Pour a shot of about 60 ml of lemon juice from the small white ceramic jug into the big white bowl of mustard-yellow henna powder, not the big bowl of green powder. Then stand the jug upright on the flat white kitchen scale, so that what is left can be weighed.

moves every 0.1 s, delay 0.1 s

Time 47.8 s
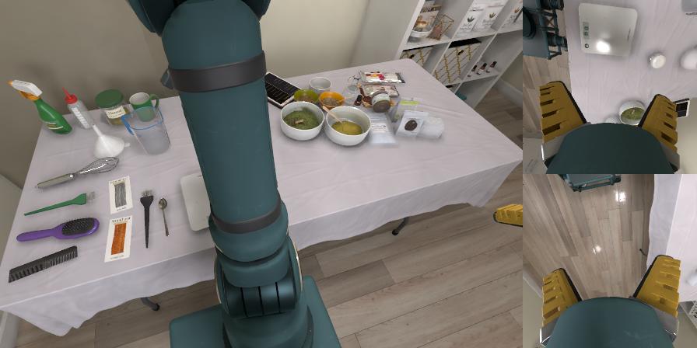C553 R601589281500600500471500596087e560511212 L471597373500600500471500596087e488505302

hold
L499502502501502501500
L497504506502504502500
L494508512503508504500
L492512518505512506500
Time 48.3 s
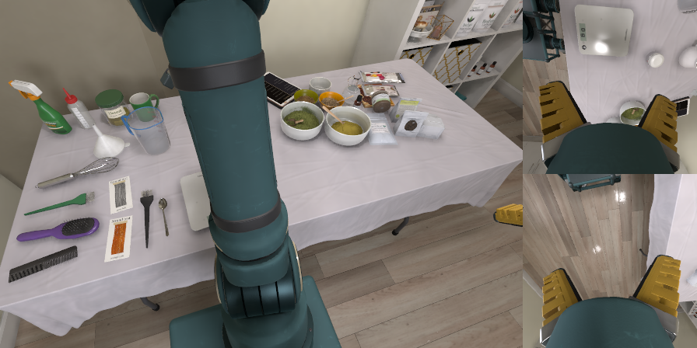C553 R601589281500600500471500596087e560511212 L470598375498600502475498597087e488506303

L490515521507514507500
L489516522507515507500
L488517524507516508500
L488518524508516508500
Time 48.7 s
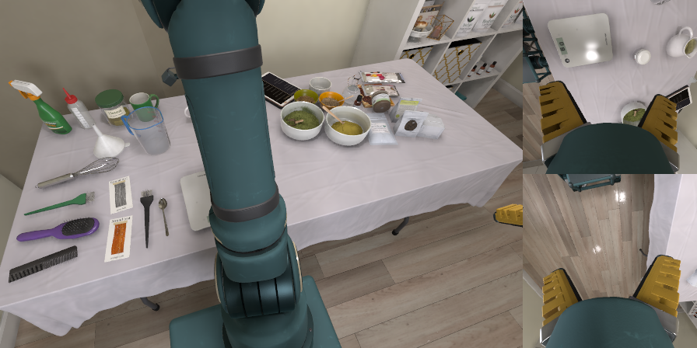C553 R601589281500600500471500596087e560511212 L466604384490599512496488599087e487508309

L488518524508517508500
L488517524508517508500
L488517524508516509500
L488516524508516509500
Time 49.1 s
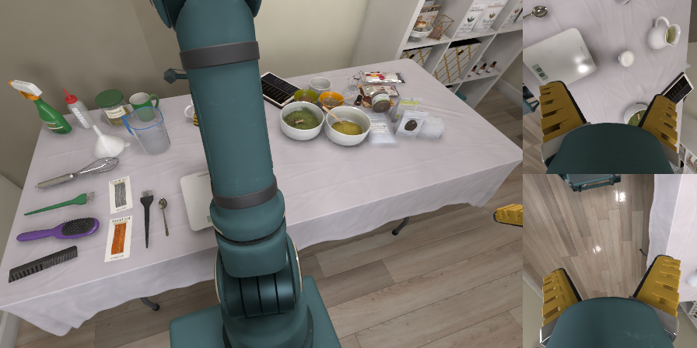C553 R601589281500600500471500596087e560511212 L461612394483595525522478595087e487511317

L488517524508517508500
L487517524508517508500
L488517524508516508500
L488517524508516508500
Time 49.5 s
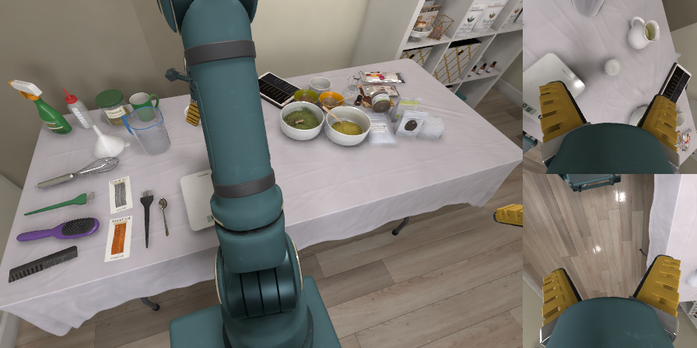C553 R601589281500600500471500596087e560511212 L456619404480590540547473584087e485516325

L488517524508516508500
L487517524508516508500
L488516524508516508500
L488516524508517508500
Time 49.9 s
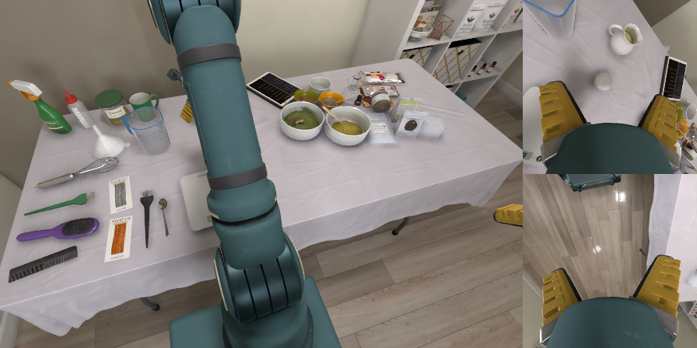C553 R601589281500600500471500596087e560511212 L451626414481582554567471568087e480523333

L489517524508517508500
L488517524508516508500
L489516524508516508500
L488517524508517508500
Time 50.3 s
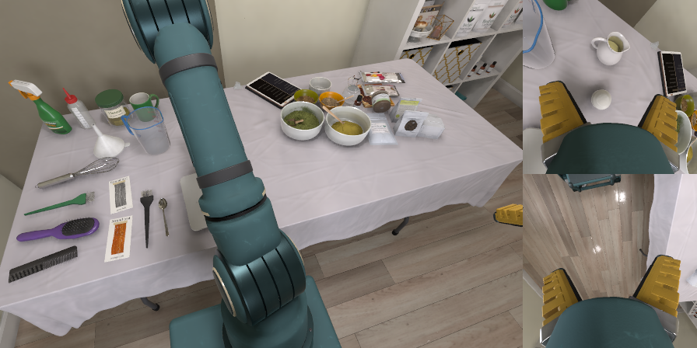C553 R601589281500600500471500596087e560511212 L446633424486574566585474547087e470531338

L488517524508517508500e480527513
L487517524508516508500e484529514
L490517524507516508500e483530512
L488517523507516508500e483532512
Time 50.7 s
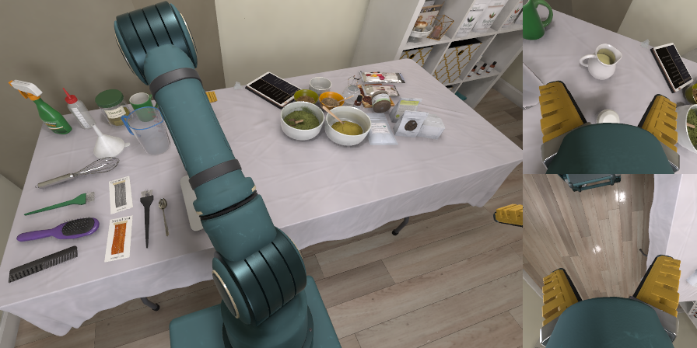C553 R601589281500600500471500596087e560511212 L442640434495565576596481522087e461543344

L488517524508517508500e485534512
L488517524508517507500e485537511
L489517523507516507500e485538509
L489515522507515507500e487538508
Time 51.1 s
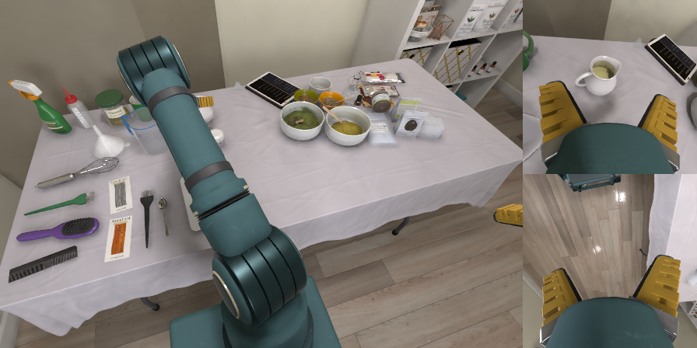C553 R601589281500600500471500596087e560511212 L437647444508557582600491497087e454557348

L491512518506512506500e491532506
L493509513504509505500
L496505508503505503500
L498502503502502501500
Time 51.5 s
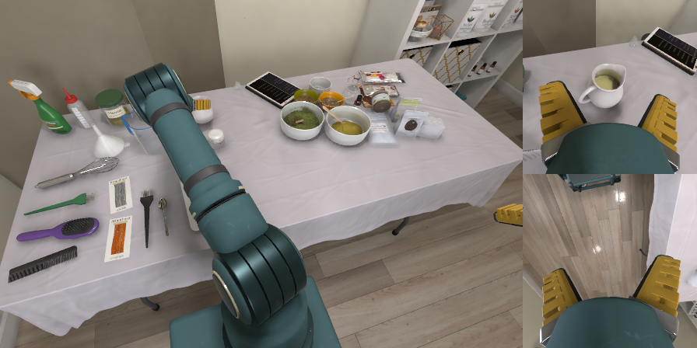C553 R601589281500600500471500596087e560511212 L434652451517552583598500480087e450570351

hold
hold
hold
L502504507
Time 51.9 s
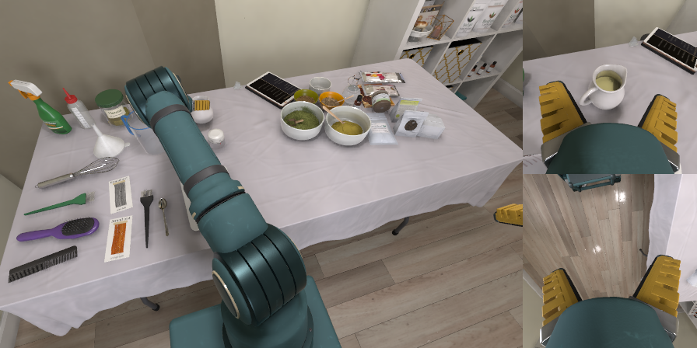C553 R601589281500600500471500596087e560511212 L433652452518551584598500479087e450572351

L503509514
L505514520500501500500
L504514521
L505512519
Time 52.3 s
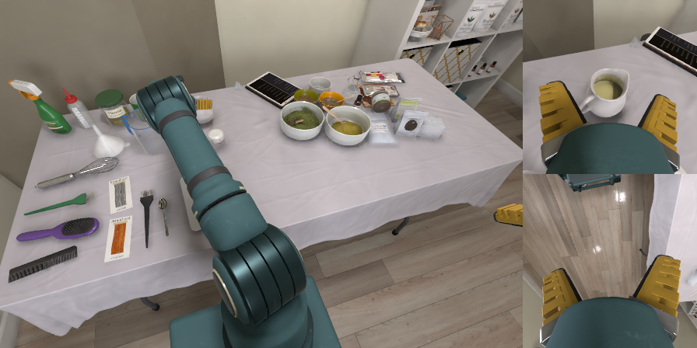C553 R601589281500600500471500596087e560511212 L435656458519551584598500478087e452579354

L503510516
L502509514
L502508513
L502505508
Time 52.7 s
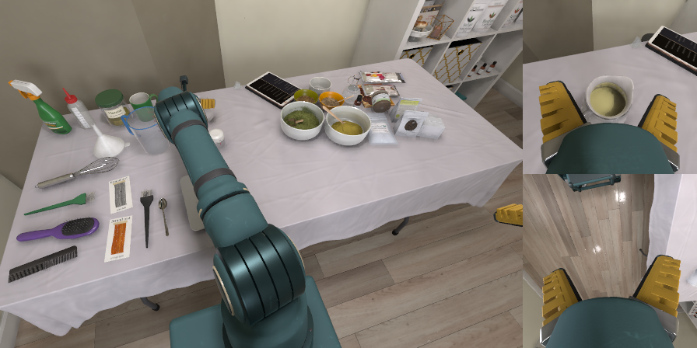C553 R601589281500600500471500596087e560511212 L436661464519551584598500478087e456590357

hold
hold
L500500500500500500460
L500500500500500500460
L500500500500500500460
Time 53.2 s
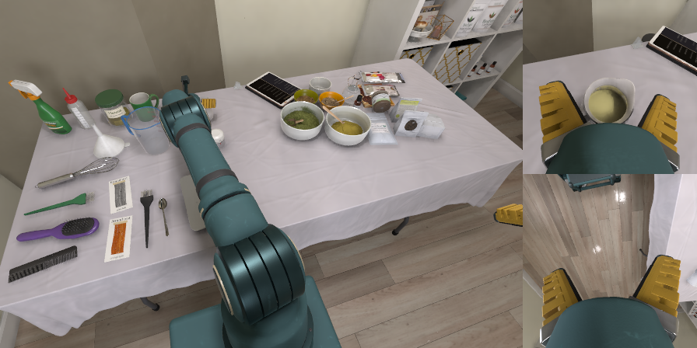C553 R601589281500600500471500596087e560511212 L436661466518551584598500478087e457593358

hold
L500500500500500500460
L501500500500500500460
L501500500500500500490
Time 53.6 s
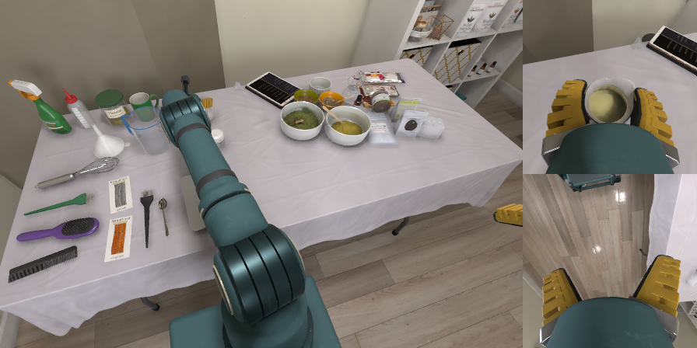C553 R601589281500600500471500596087e560511212 L436661466518551584598500479059e457593358

L501500500500500500490
L500499500500500500490
L501494500
L502488499
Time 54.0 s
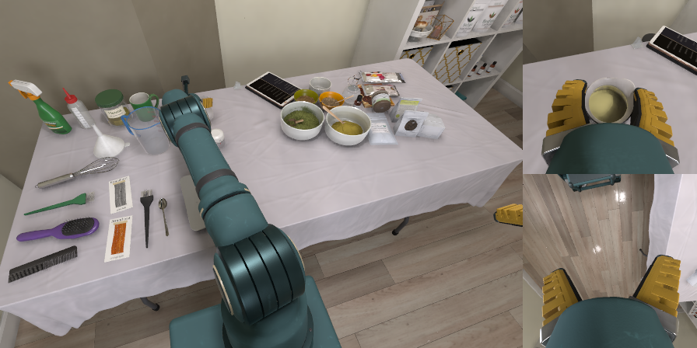C553 R601589281500600500471500596087e560511212 L437661466518551584598500479059e457593358

L504481498
L506478495
L507480495
L506485496
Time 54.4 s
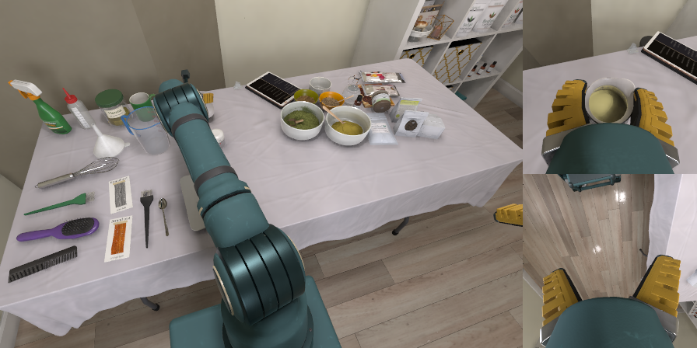C553 R601589281500600500471500596087e560511212 L439654464518551584598500479059e457585358

L504493498
hold
hold
hold
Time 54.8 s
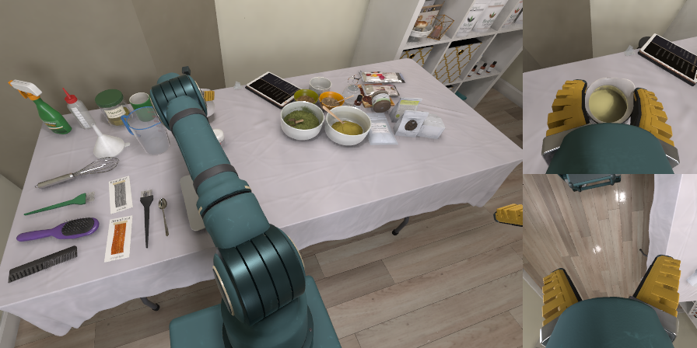C553 R601589281500600500471500596087e560511212 L440652464518551584598500479059e457580357

L506495498500502500500
L512490497500504500500
L520484495499506500500e502480497
L528481493499508500500
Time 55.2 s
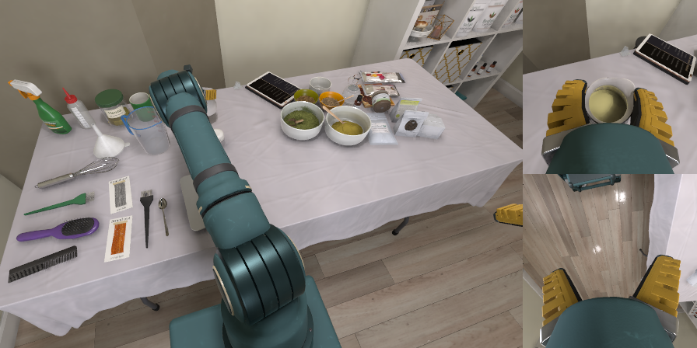C553 R601589281500600500471500596087e560511212 L443649463521551583597500475059e457577357

L535476492500510500500
L543473491500513500500
L548473489499515501500
L549477488499516501500
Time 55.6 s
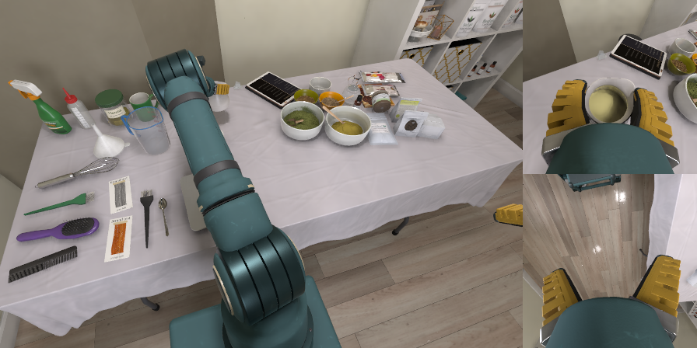C553 R601589281500600500471501596087e560511212 L459639459534552578592500460059e460566355

L550483488499517501500
L552488488499519502500
L552493488500520502500
L550495488500520502500e512495502
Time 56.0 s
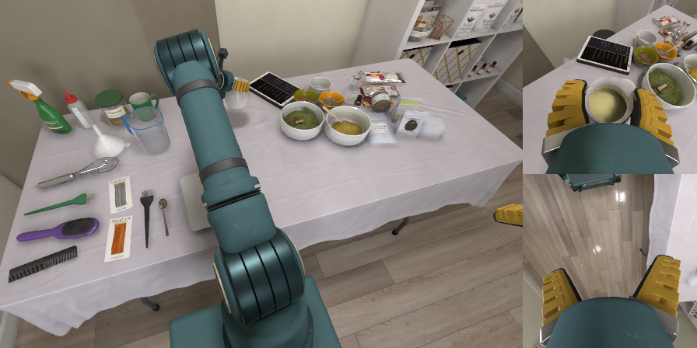C553 R601589281500600500471500596087e560511212 L480633454551554567579502439059e467557355

L550497488500519503500e512497503
L552496488500519504500
L553497488501517505500
L552498488501514507500
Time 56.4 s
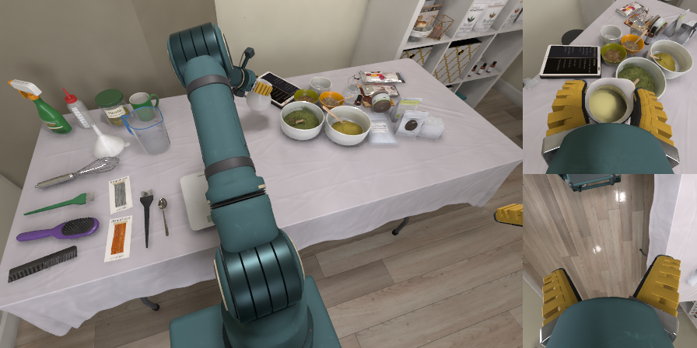C553 R601589281500600500471500596087e560511212 L502631449565557551559505419059e473555356

L553501487502511510500
L555502487503508512500
L553503487504504514500
L550503488505502515500
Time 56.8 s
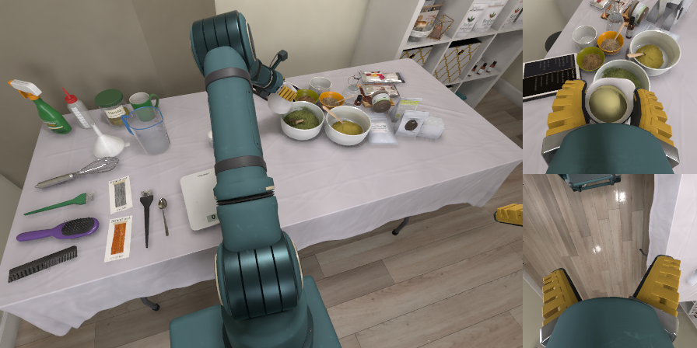C553 R601589281500600500471500596087e560511212 L524632444563564544545516412059e483550356

L548503489506501516500
L546504489505500516500
L546504489505500516500
L543505489505500515500
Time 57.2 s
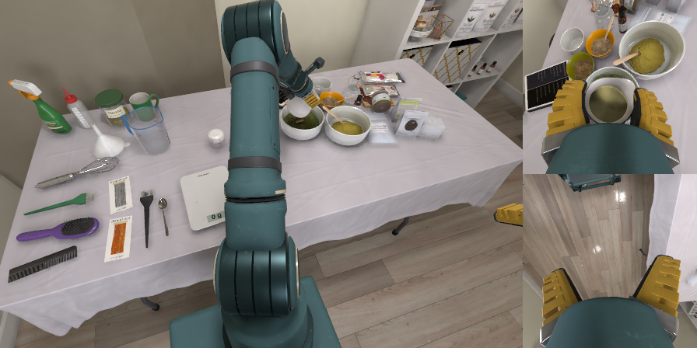C553 R601589281500600500471500596087e560511212 L544634440547573549539532414059e497545354

L539505490505500514500
L534506492505499515500
L529506494505499515500
L525506494505500515500
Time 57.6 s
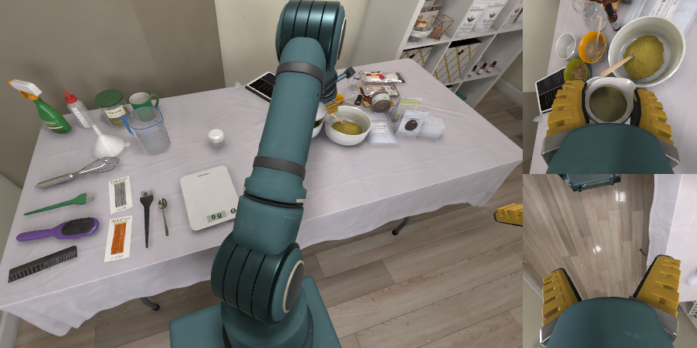C553 R601589281500600500471500596087e560511212 L560637436531578554530546416059e518543351

L520506495505500515500
L517506496505500515500
L512505497505499512500
L508503498503500508500
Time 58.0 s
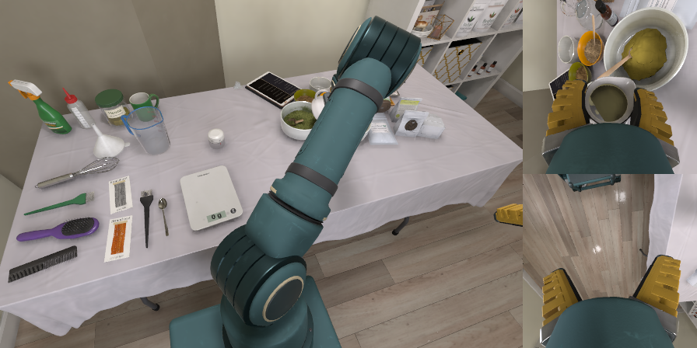C553 R601589281500600500471500596087e560511212 L568640434516579559520557420058e543548342

L503502498502500505500
hold
L500500500
hold
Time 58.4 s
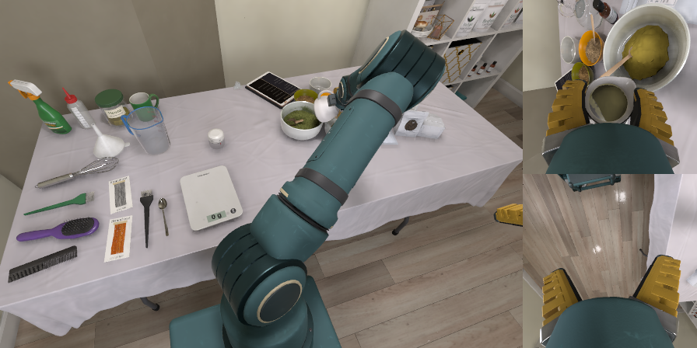C553 R601589281500600500471500596087e560511212 L569641434511578562517560422058e551551338

hold
hold
L500499499
hold
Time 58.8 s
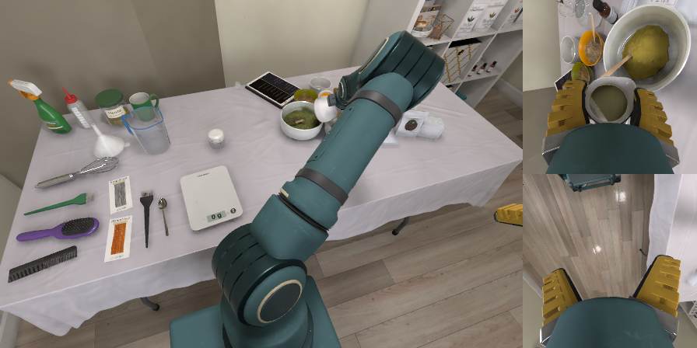C553 R601589281500600500471500596087e560511212 L569641434511578562517560421058e551551338

hold
hold
hold
hold
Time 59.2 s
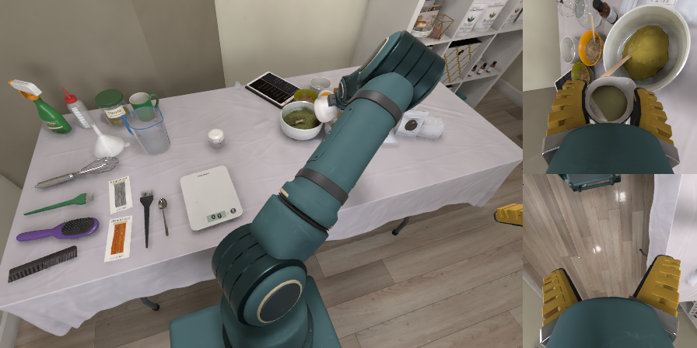C553 R601589281500600500471500596087e560511212 L569641434511578561517560421058e551551338

hold
hold
L501500500501500503500
L502501500501500505500
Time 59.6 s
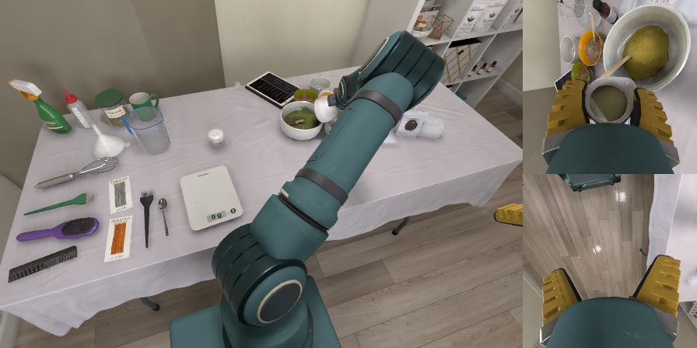C553 R601589281500600500471500596087e560511212 L569641434511578562517560421058e551551338

L505503500502499508500
L505504501503499509500
L507505500504500510500
L506504501504500510500
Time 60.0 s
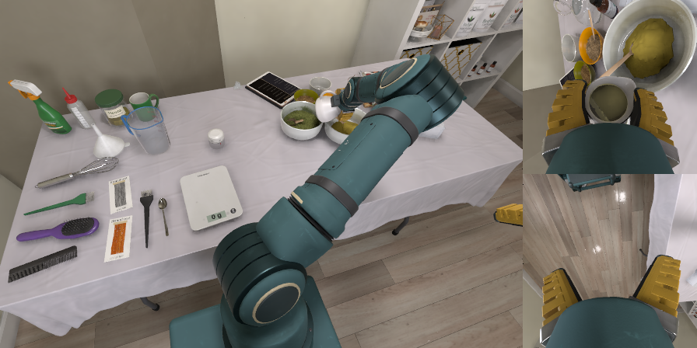C553 R601589281500600500471500596087e560511212 L571642434502577564510563423058e560558333

L505504500504500510500
L504503499504500510500
L503503499503500509500
L503503499503499509500
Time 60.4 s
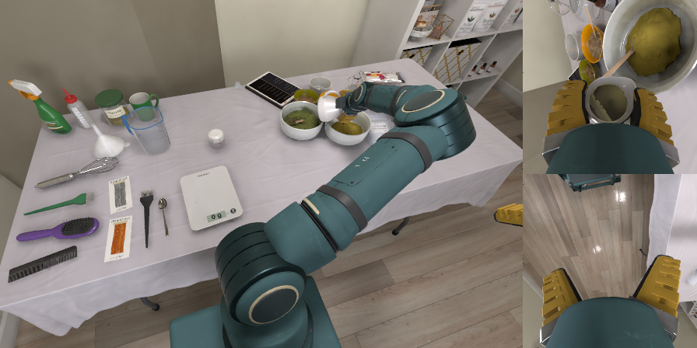C553 R601589281500600500471500596087e560511212 L573644434492573568501568427058e570568327

L503503499503499508500
L503503498503500508500
L502501499503500509500
L502501499503500509500
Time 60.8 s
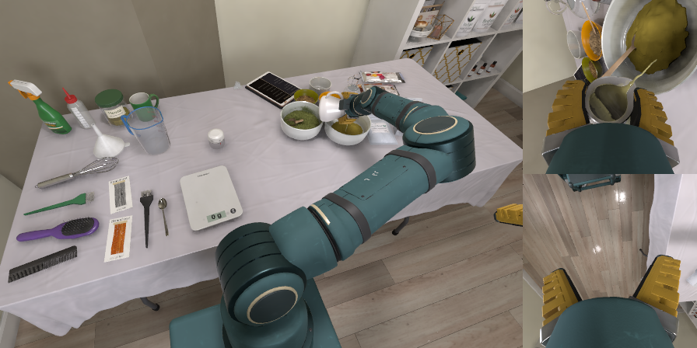C553 R601589281500600500471500596087e560511212 L574646434483569570494570429058e575577323

L503500499503500508500
L503499499503500508500
L502499499503500508500
L502499499503500508500
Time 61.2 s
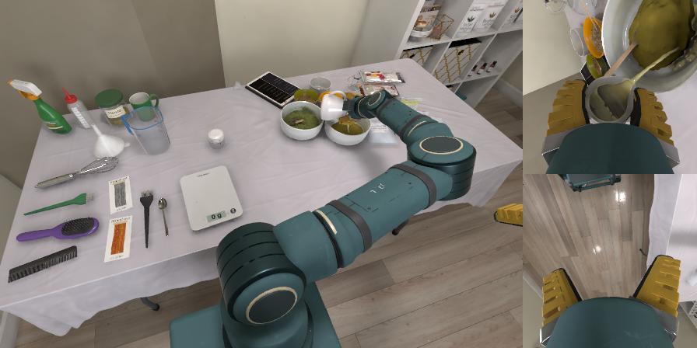C553 R601589281500600500471500596087e560511212 L576646434475564573486572432058e578586319

L502499499503500507500
L502499498502500506500
L501499499501500504500
hold
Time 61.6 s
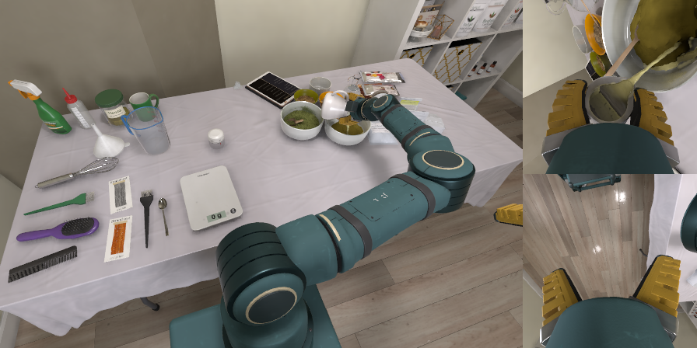C553 R601589281500600500471500596087e560511212 L576646433470559575479572434058e580592317

hold
hold
hold
hold
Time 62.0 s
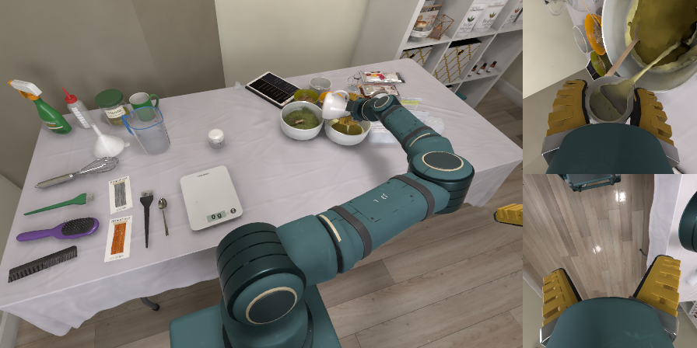C553 R601589281500600500471500596087e560511212 L577646433470559575479572434058e580593317

hold
hold
L499499500499500498500e500497500
L497498500498500494500e499490502
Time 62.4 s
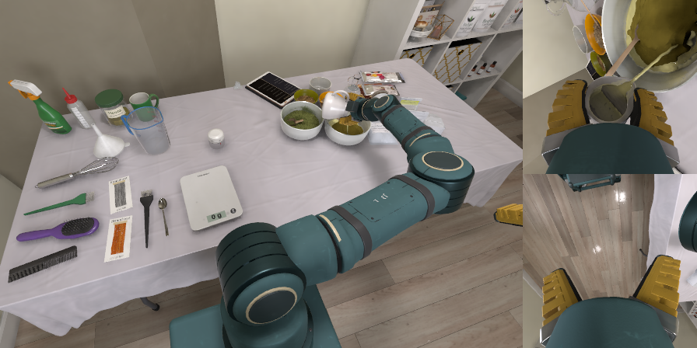C553 R601589281500600500471500596087e560511212 L577646433470559575479572434058e580593317

L495497501497500489500
L494496502495500486500
L494495502494500484500
L494494502494500482500
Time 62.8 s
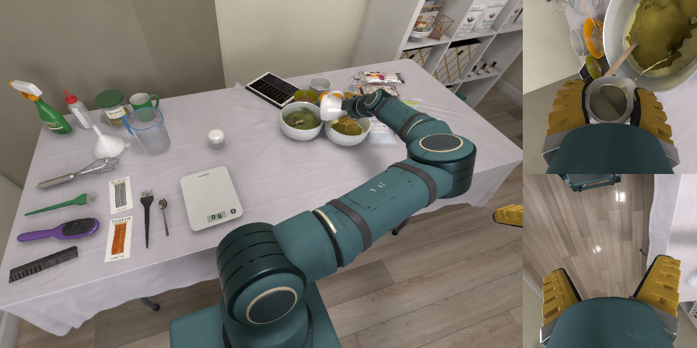C553 R601589281500600500471500596087e560512212 L574645434481568571491571430058e578584320

L494491501494500481500
L495488501494500482500
L494487501493500482500
L492487500493501481500
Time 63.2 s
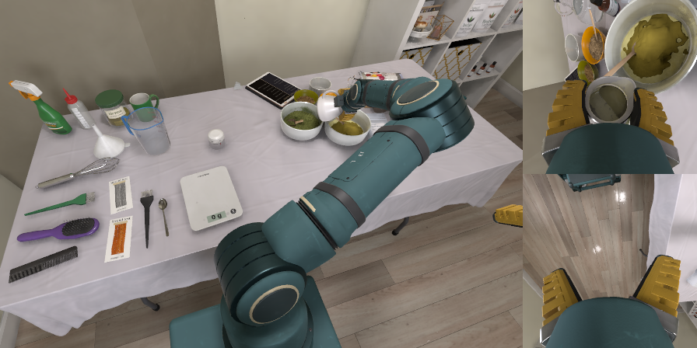C553 R601589281500600500471500596087e560512212 L572642435500576565510564424058e567565329

L488488497493501482500
L484489494494501483500
L482492491494502484500
L480493489495503485500
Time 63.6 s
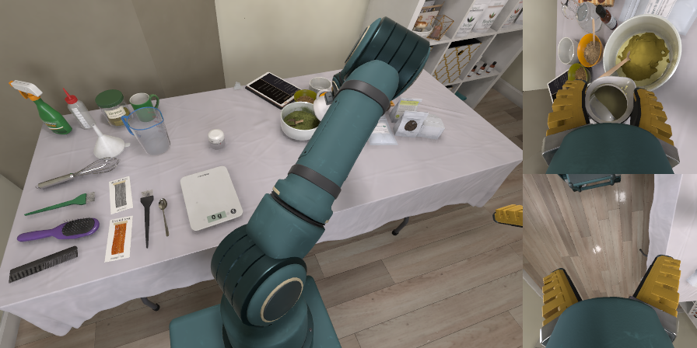C553 R601589281500600500471500596087e560512212 L567638433521579557524553419058e545547340

L479494488495503486500
L478494487495503487500
L478495487494503487500e443495509
L479495487494503487500e454498504
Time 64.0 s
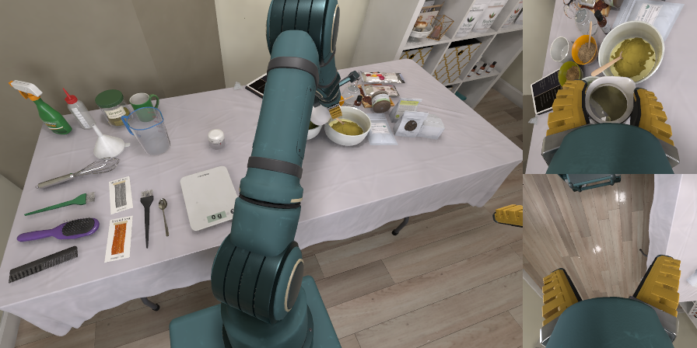C553 R601589281500600500471500596087e560512212 L559635428539577551530541414058e515539349

L479496487494503487500e462498501
L477497487494503487500
L472497484493504485500
L466497480493505484500
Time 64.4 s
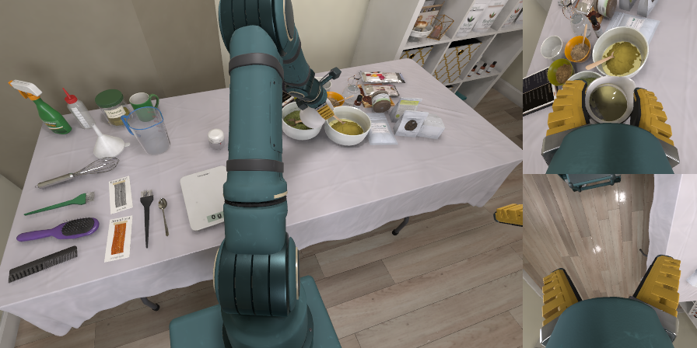C553 R601589281500600500471500596087e560511212 L550633423555572543533528410058e498537349

L458498476492505484500
L453500473492506486500
L449504471493506488500
L449505470494507491500
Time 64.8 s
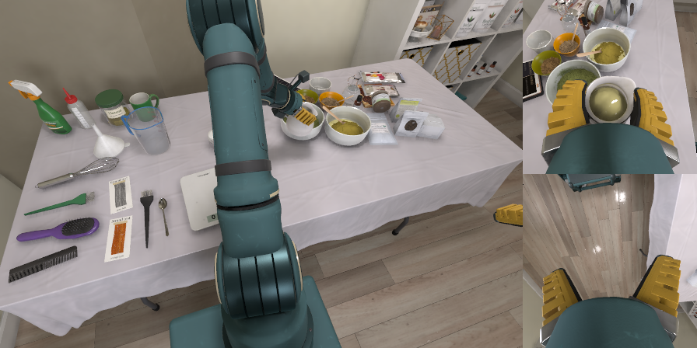C553 R601589281500600500471500596087e560511212 L533632413572562531531511405058e487535347

L449507471495507493500
L448508470496507495500
L448509470497506496500
L450509471498506497500
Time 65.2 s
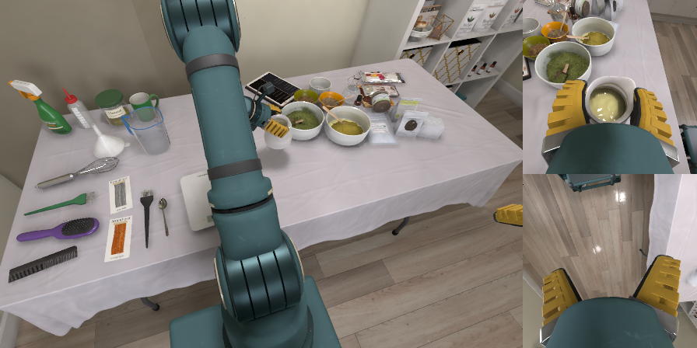C553 R601589281500600500471500596087e560511212 L512634401580557521522504403058e479536345

L448510470498506498500
L448511470497506498500
L449511470498505499500
L449511471499505499500
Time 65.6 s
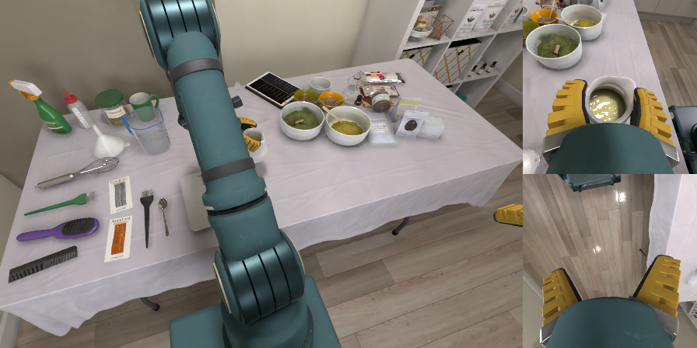C553 R601589281500600500471500596087e560511212 L491638389583554513515501401058e471538344

L448512470499504500500
L450512471499504500500
L452512472499504500500
L452513473499504500500
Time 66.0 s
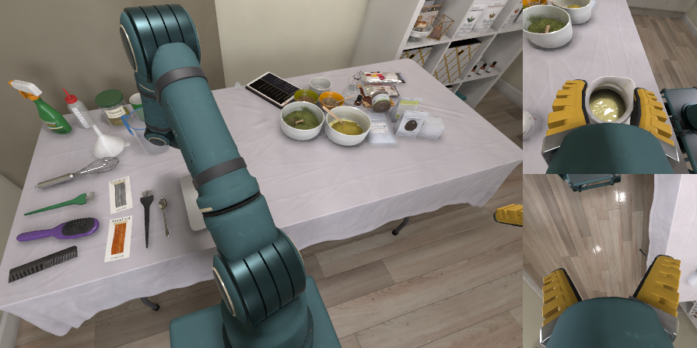C553 R601589281500600500471500596087e560511212 L470642377584554508509501400058e462543344

L461519478500503500500
L472525484500503500500
L484526490e483523503
L493521496
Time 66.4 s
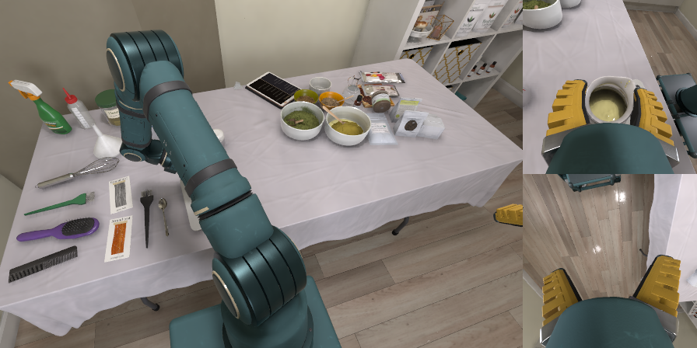C553 R601589281500600500471500596087e560511212 L455651369584554504504500400058e453551345

L498515499
L500510500
hold
hold
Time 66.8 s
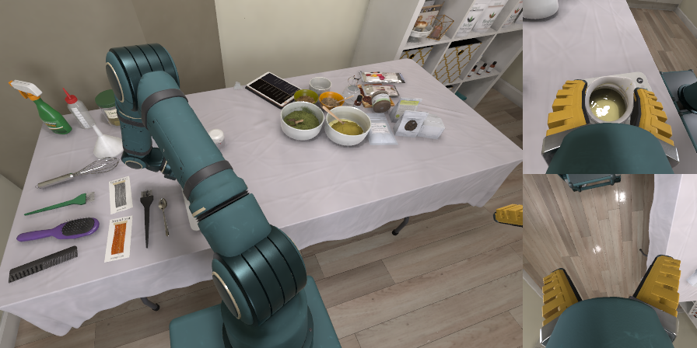C553 R601589281500600500471500596087e560512212 L454657369584554503504500400058e450557346

hold
hold
hold
L500502500500500500526
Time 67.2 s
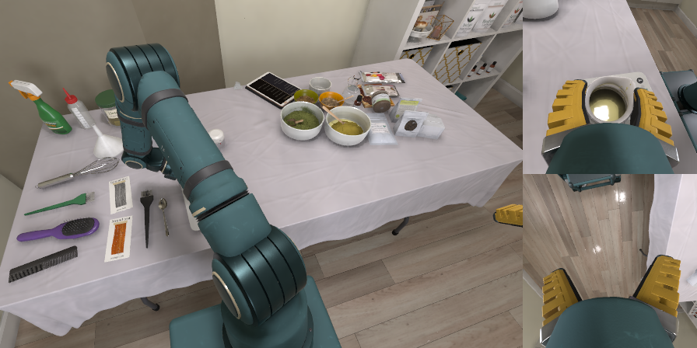C553 R601589281500600500471500596087e560511212 L454657369584554504504500400058e450557346

hold
hold
hold
hold
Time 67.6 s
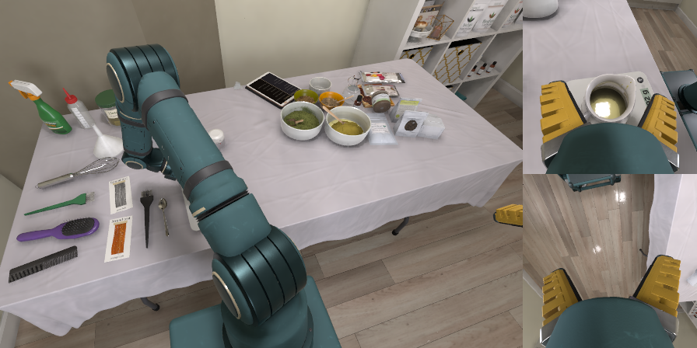C553 R601589281500600500471500596087e560511212 L454657369584554503504500400086e450558346

hold
L498498500
L492494500
L484489499
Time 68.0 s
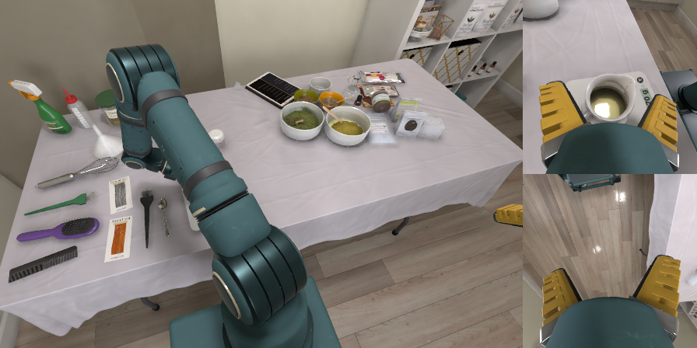C553 R601589281500600500471500596087e560511212 L454657369584554503504500400087e450558346

L475482498
L469477498
L466472499
L466468499
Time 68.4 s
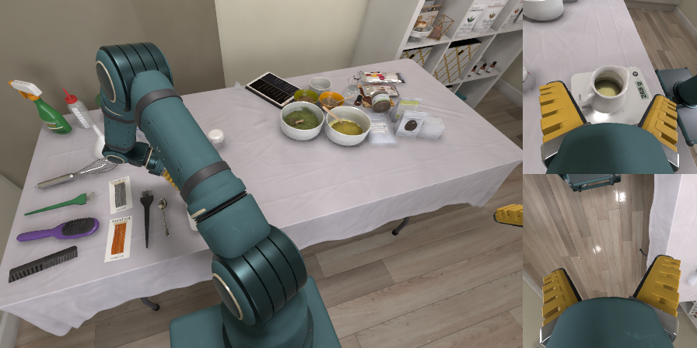C553 R601589281500600500471500596087e560511212 L443649368584554504504500400087e448555343

L468467498
L470468499
L476474499
L485483499
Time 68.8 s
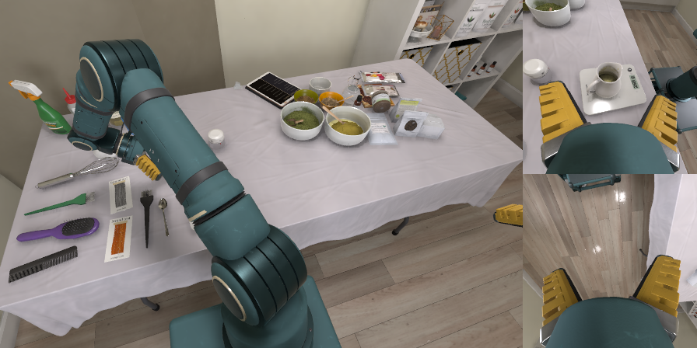C553 R601589281500600500471500596087e560511212 L429635368584554504504500400087e445552339

L493492500
hold
L500500500
L500500500
